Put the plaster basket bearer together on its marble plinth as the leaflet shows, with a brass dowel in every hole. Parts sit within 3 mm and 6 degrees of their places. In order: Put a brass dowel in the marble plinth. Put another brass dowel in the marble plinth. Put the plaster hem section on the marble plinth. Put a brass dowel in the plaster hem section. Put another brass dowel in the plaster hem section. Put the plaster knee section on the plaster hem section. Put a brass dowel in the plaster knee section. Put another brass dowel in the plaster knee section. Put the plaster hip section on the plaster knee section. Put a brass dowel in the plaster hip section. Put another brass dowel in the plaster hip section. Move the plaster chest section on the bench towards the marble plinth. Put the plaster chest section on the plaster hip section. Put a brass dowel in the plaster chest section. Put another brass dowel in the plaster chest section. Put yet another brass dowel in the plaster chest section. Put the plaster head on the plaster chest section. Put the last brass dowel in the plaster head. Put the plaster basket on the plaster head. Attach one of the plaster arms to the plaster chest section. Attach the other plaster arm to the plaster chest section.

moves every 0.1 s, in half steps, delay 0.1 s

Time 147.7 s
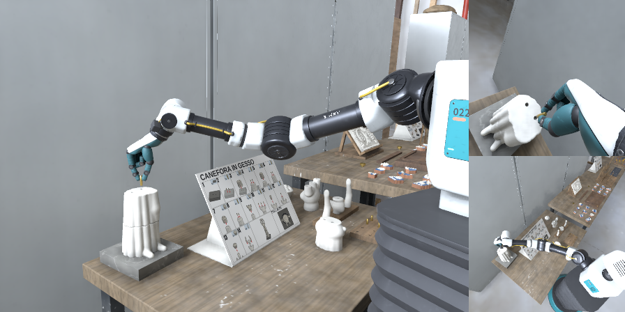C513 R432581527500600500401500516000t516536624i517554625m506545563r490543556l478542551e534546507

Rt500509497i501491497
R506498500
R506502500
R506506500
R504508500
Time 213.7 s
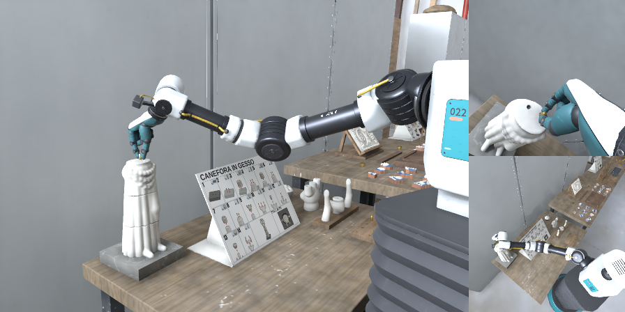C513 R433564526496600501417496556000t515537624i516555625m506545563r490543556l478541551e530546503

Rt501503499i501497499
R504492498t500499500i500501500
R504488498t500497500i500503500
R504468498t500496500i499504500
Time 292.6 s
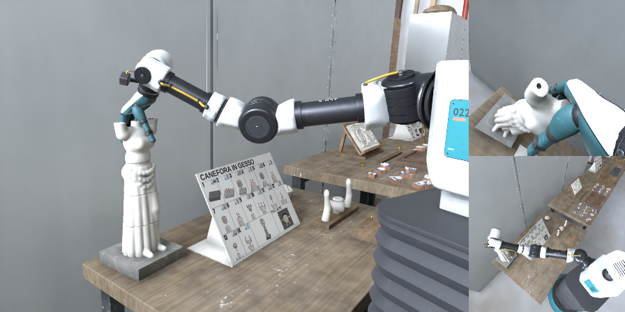C513 R433549519512599499417510555096t516487623i521604625m504606625r487606622l473600605e519530485

R506396496
R511400489500496500500
R515414479500492500500l500502499
R524422469502486502500
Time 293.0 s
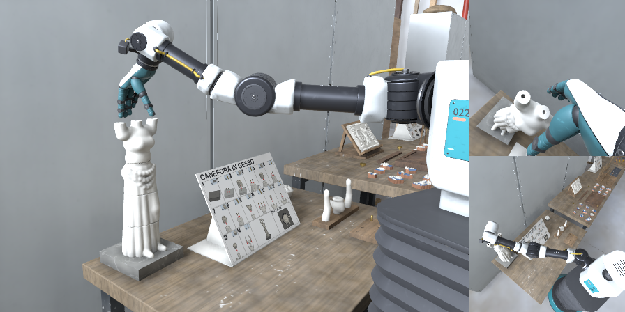C513 R433530517512599499416510554096t515487623i521606624m504607625r487607622l472604603e516514480

R530422464502480504500
R532428460500480504500
R530436466498482504500
R521460479
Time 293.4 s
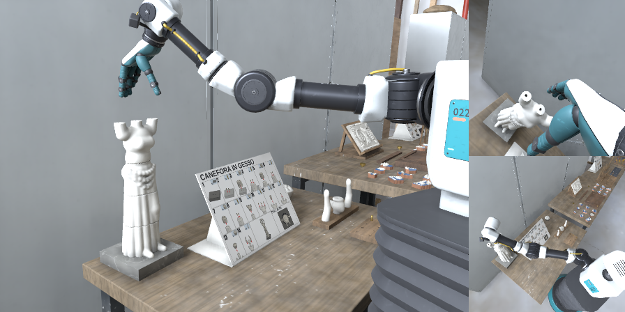C513 R438515510509600501410508543096t515487623i521606624m504607625r487607622l472605602e516512478

R512484493
R506496498500500500500
hold
hold
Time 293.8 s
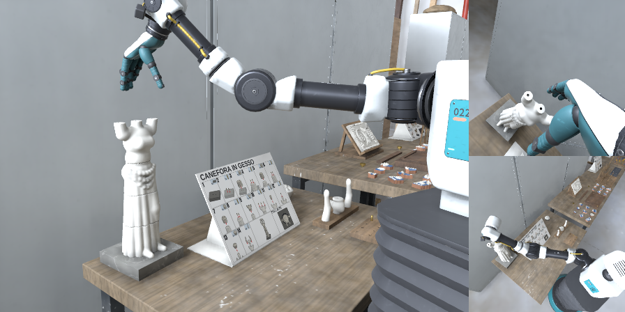C513 R440512509508600501409507540096t515487623i521606624m504607625r487607622l472605602e516512478

Rm500498501
Ri498500500m500485500r500492501l500498501
R504496498i496500500m501453486r501462496l501480507
Ri495500500m502445465r502437470l505448498
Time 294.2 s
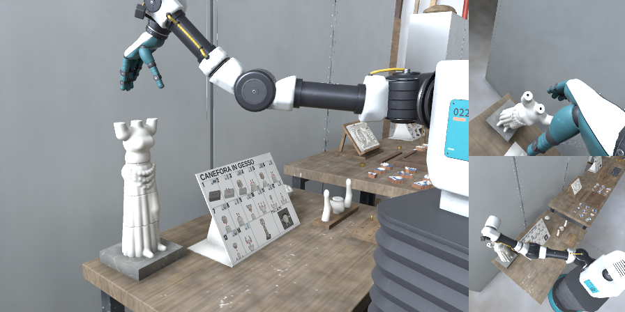C513 R440512509508600501409507540096t515487623i520606624m504597625r487601622l472603603e516512478

Ri496500500m502457453r503446450l507438472
Rm502482464r502472454l505458454
Rt500501500m501495482r501495473l502486461
Rl500500481
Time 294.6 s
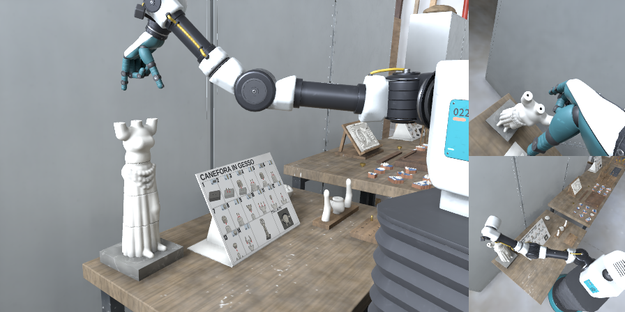C513 R440512509508600501409507540073t515487623i516605624m506545580r490540577l479539580e516512478

Rr500501496l501500497
Rr500500498l501500498
hold
Rr500500499
Rl500500499
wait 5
B499500498
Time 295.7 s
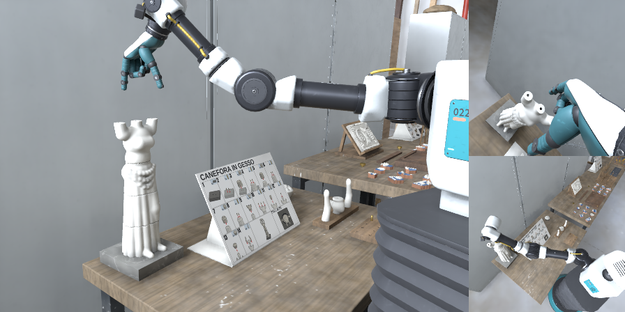C513 R440512509508600501409507540072t515488623i516606624m506544575r490540566l479539560e516512478

B494500491
B488501481
B481502471
B475503461
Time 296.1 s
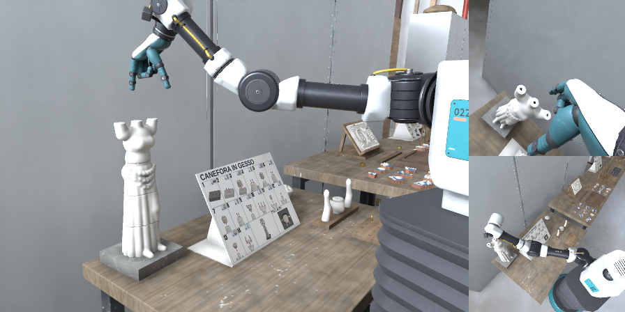C513 R446512517509600501410508544072t515488623i516606624m506544575r490540566l479539560e520512482

B469504451
B464505443
B460506437
B456507430
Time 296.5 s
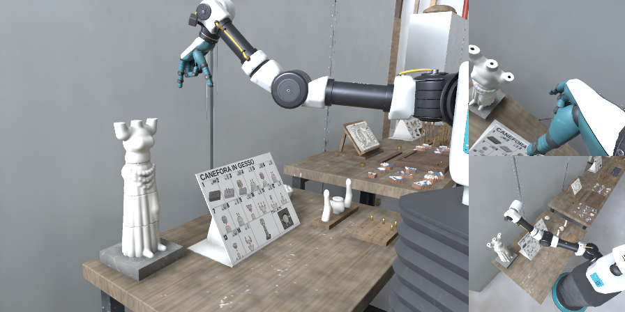C513 R476512550508600499418507557072t515488623i516606624m506544575r490540566l479539560e541512502

B454507426
B452507423
B451507422
B451508423
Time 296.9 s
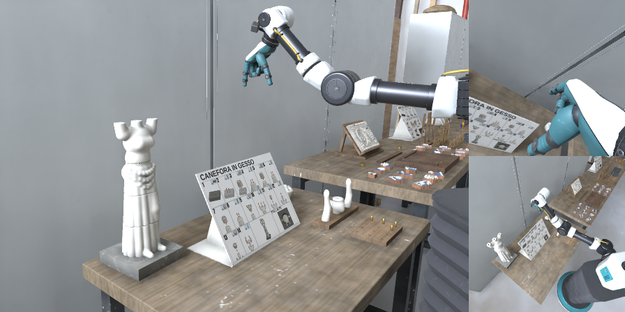C513 R528512587508600497433507574072t515488623i516606624m506544575r490540566l479539560e579512525

B451508423
B454507426
B458506432
B460506437
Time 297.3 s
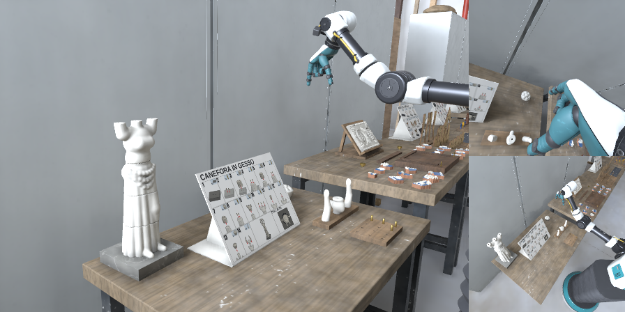C513 R587512611507600496452507587072t515488623i516606624m506544575r490540566l479539560e623512539

B465505444
B471504453
B476503462
B482502472
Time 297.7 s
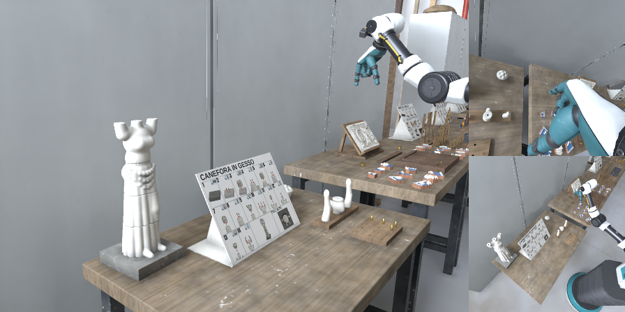C513 R628512620506600495465507594072t515488623i516606624m506544575r490540566l479539560e657512543

B490501483
hold
hold
hold
